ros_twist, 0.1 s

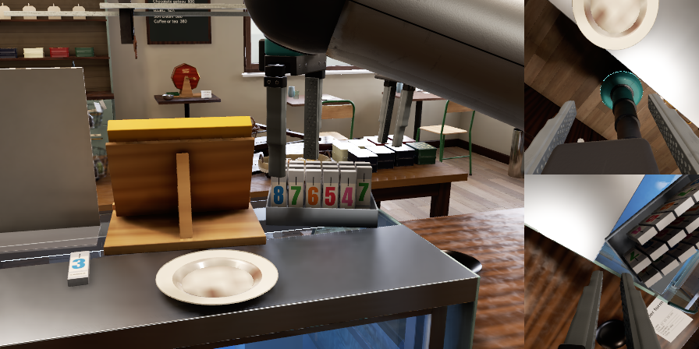R 391 -318 160, 9 5 -99, 94 -32 7, 19. L 397 50 205, 0 0 -100, 0 -100 0, 80. Camera 128 611 360, 47 -84 -27, -87 -49 0

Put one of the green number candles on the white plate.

right_twist: {linear: {x: 0.064, y: -0.024, z: -0.029}, angular: {x: 0.19, y: 0.00, z: -1.46}}
right_gripper: {position: 0.019}
left_twist: {linear: {x: 0.000, y: 0.000, z: 0.000}, angular: {x: 0.00, y: 0.00, z: 0.00}}
left_gripper: {position: 0.080}
